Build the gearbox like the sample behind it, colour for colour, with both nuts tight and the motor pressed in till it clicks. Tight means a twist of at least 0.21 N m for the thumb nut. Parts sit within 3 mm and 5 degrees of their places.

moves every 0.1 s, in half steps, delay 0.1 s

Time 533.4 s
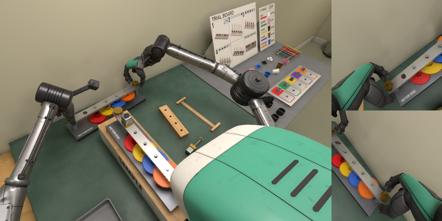C549 R478632403501600500408501540039t515520624i523574626m507574625r490540566l479539559e577600365 L426633351501600500570500429039t515480624i524427626m506426625r490460566l479461559e438607251

R498500499499434502500 L503498500499426502500e529480553
R500500497500448503500 L503500500497442500500
R501500498502466501500 L501498498498462499500
hold
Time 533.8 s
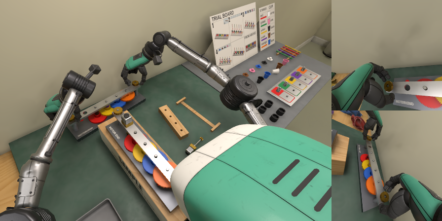C549 R477632403499600500400499491039t515520624i523574626m507574625r490540566l479539559e569605364 L426632351500600501597500477039t515480624i524427626m506426625r490460566l479461559e444604262

L501500498499496502500
R501498498500500500500
hold
Rt500505500i500495500m499495500 L500498500t500495500i500507500m500505500
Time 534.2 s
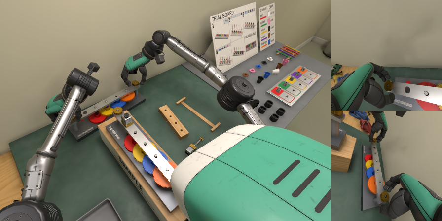C549 R477632403500600500401500485039t515520624i523574626m507574625r490540566l479539559e567605363 L426633351500600500599500484039t515480624i524427626m506426625r490460566l479461559e445604264

hold
Rt500505500i500494500m500495500 Lt500495500i500507500m500505500
Rt500504500i500494500m500495500 Lt500496500i500507500m500505500
Rt500504500i500494500m500495500 Lt500496500i500507500m500505500
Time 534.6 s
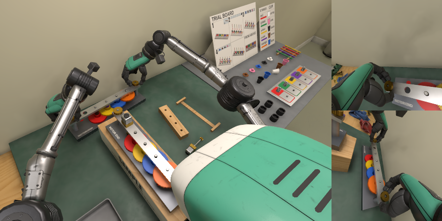C549 R478632403500600500401500485030t515524624i523569626m506569625r490540566l479539559e567605363 L426633351500600500599500484028t515476624i524434626m506431625r490460566l479461559e445604264

Rt500504500i500494500m500495500 Lt500496500i500502499m500505500
Rt500504500i500499500m500494500 Lt500500499m500505500
Rt500503499i500497499m500498499 Lt500498500i499505499m500501500
Rt500510497i499494498m500496498r500501498l500501498 Lt501492498i499508498m500503498r500500499l500500499
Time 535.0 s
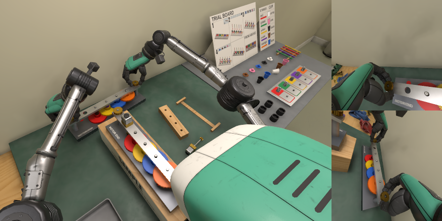C549 R477632403499600500401500485023t515527625i524565626m506564626r490540566l479539559e567605363 L426632351500600500599500484023t515474624i524436626m507436626r490460566l479461559e445604264

Rt501515495i499491497m500494496r500500497l500500497 Lt501485497i498511498m499505497r500500497l500500497
R500498500500508500500t501512497i499493498m500495498 L503498500500510500500t501482495i498512497m499507497
R500498500500524500500t501512497i499492498m500494498r500500497l501500498 L503498500500528500500r500500497
R500498500500544500500i499493498r500500497l501501498e542488512 L501500498501548498500t502483495i498512496m500507497r500500497l501499498
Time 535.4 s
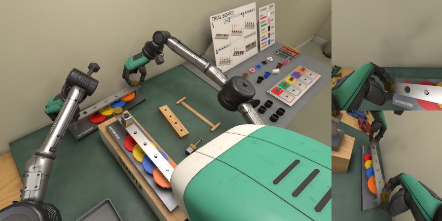C549 R477632403500600500401500490021t515528624i524564625m507564625r490540563l479539557e568605364 L426633351500600500598500478020t514472624i524437626m506436625r490460563l479461557e445604263

R502498501500560500500t501513497l501501498 L501500498501566498500l501499498
R502498501500570500500m499494498r500500497l500500498 L501500498500580500500m500508497r500500497l501499498e474514447
R503498500500580500500t501514496i499493498m499493497l500500498 L501498498500590500500r500499497l500500498
R503498500500588500500t502516496i499492498m499492497r500501497l500500498 L501498498500596500500
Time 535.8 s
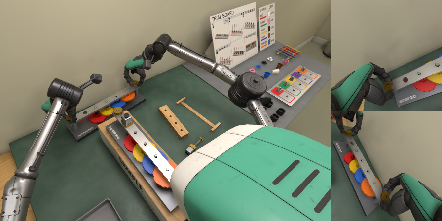C549 R477632403500600500410500543021t515528624i524563625m506564625r491540559l479540554e578600365 L426633351500600500567500426020t515472624i525437626m506436625r490460560l479460554e438608251

R500498500500592500500t502517495l500501498e484460484 L501498498501602498500r500499497l500500498
R500498500500592500500i498491497 L501498498501604498500
R500498500500590500500r499501498l500501499 L500498500501600498500
R502498501500586500500e439478470 L500500500500594500500i498513496m500507497r500499499l500499499
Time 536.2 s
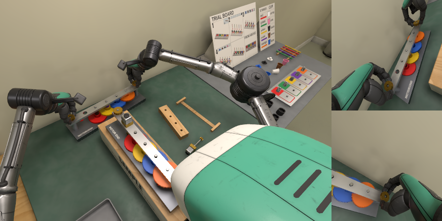C549 R477632403500600500450500587020t515528624i524563625m506564625r491541557l479541552e575594363 L426633351500600500507500400020t515472624i525437626m506437625r490459557l479460552e437611248

R503498500500578500500 L501500498500586500500
R503498500500566500500 L501498498501572498500
R501498498501552498500r500502499l500501499 L501498498501558498500r499499499l500499499
R501498498501532498500 L501498498500538500500
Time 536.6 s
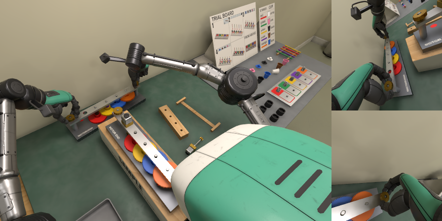C549 R477632403500600500502500600020t516528624i524563625m506563625r490542556l479541551e562591357 L426633351501600500450501414020t515472624i525437626m506437625r490458557l478459551e441612259

R501498498500514500500 L503498497499516502500t501488497i497510497m500504499r500499499
hold
L501498498m500505498
Lt502486496i498511496m500506497
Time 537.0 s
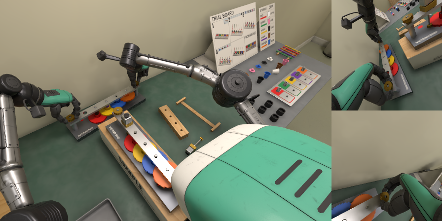C549 R477632403500600500513500599020t515528624i524563625m506563625r490543555l478542551e557592354 L426633351500600500440500420020t514472624i524437626m506437625r490457556l478458551e444610264

Lt502485495i498512496
Rt501509498i499496499m500496499 Lt501492498i499506498m500503499
Rt499500500i500499500m500499500 Lt500499500i500499500m500500501
Rt500499500i500501500m500501500 Lt500501500m500499500
Rt500498500i500502500m500502500 Lt500502500i500498500m500498500
Rt500498500i500502500m500502500 Lt500502500i500498500m500498500
R501498498t500498500i500503500m500503500 Lt500503500i500497500m500497500
Rt500494500i500508500m500508500r500498504l500498503 Lt501507500i499490500m500492500r500500503l500501503
Rt500495500 Lt501505500i499492499r500501504
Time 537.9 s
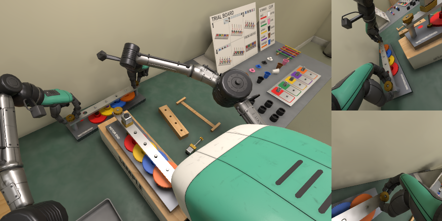C549 R478632403500600500513500599028t515524624i524566625m506567626r490543556l478542551e557592354 L426632351500600500440500420028t514476624i524433626m506433625r490457556l478458551e444610264

Rr500498507l501498506 Lm500495500r500502507l501502506
Rr500500504l500500504 Ll500501504
Rr500500503l501500503 Lr500500504l500500503
Rr500500502l500500502 Li500501500r500500502l500500502
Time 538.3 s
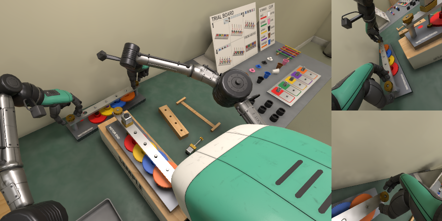C549 R477632403500600500513500599038t515520624i524573626m506574626r490541562l478540556e557592354 L426633351500600500440500420039t515480624i523426625m506427625r490459562l478460556e444610264

R500498500500490500500r500500502 L500498500500490500500r500501503l501501503
R501498498500474500500r500500502l500500502 L500498500500472500500
R501498498500458500500r500500502e543492520 L501500498500452500500e471510447
R500498500500442500500 L501498498500436500500
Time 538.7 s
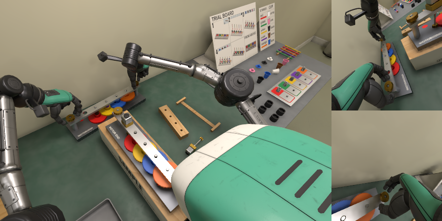C549 R477632403500600500499500600039t515520624i524573626m506574626r490541564l478540558e562591357 L426633351500600499452500412039t515480624i523427625m506427625r490460566l479461559e441612258

R500498500500430500500r500499501l501499501 L500498497500422500500
R501498498499420502500 L501498498502410501500
R503500500499412502500e558520527 L503500500502404501500
R502500501499408502500 L503498500501400498500
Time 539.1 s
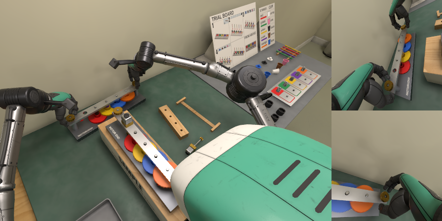C549 R477632402501600500454500589039t515520624i524573626m506574626r490540566l479539560e572593362 L426633351500600499503499400039t515480624i523427625m506427625r490460566l479461560e437612249

R500498500499408502500 L502498501501398498500e508470515
R502502501499410502500 L500500503500398500500
R502500501500416503500 L502498501499404502500
R500502500499424502500 L500500500497414500500
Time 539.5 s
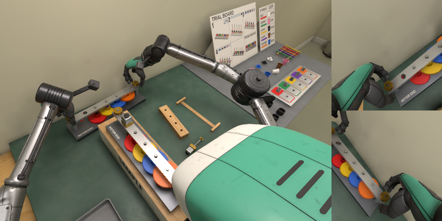C549 R478632402501600500405500532039t515520624i524573626m506574626r490540566l479539560e576601365 L426632351500600501577500436039t515480624i523427625m506427625r490460566l479461560e440606254

R498500499499436502500 L500498500498428499500e528480554
R500500500500448500500 L500498500500442500500
R501498498500466500500 L501498498499462502500
R500498497500484500500 L503498500497484500500
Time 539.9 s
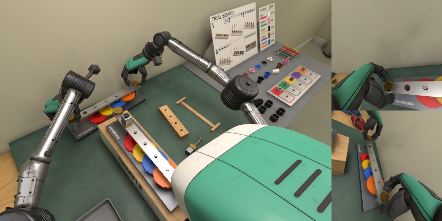C549 R477632403500600500400500491039t515520624i524573626m506574626r490540566l479539560e569604364 L426633351500600501597500477039t515480624i523427625m506427625r490460566l479461560e444603262

hold
L501500498500500500500
R502500501500502500500
hold
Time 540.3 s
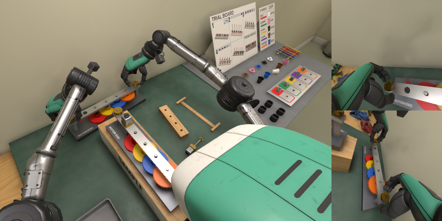C549 R477632402500600500401500484039t515520624i524573626m506574626r490540566l479539560e567605363 L426633351500600500599500484039t515480624i523427625m506427625r490460566l479461560e445603264

hold
Rt500505500i500495500m500494500 Lt500495500i500504500m500505500
hold
Rt500505500i500495500m500494500 Lt500495500i500504500m500505500
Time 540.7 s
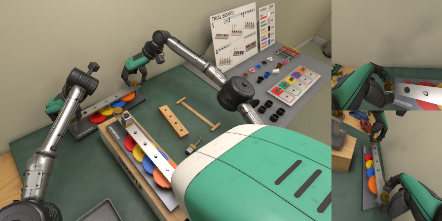C549 R478632403500600500401500485034t515522624i524571626m506571626r490540566l479539560e567605363 L426633351500600500599500484035t515478624i523429625m506429625r490460566l479461560e445603264

Rt500504500i500494500m500494500 Lt500496500i500504500m500505500
Rt500504500i500495500m500494500 Lt500496500i500504500m500505500
Rt500504500i500494500m500494500 Lt500496500i500504500m500505500
R501498498t500505500i500494500m500499499 Lt500496500i500504500m500501500
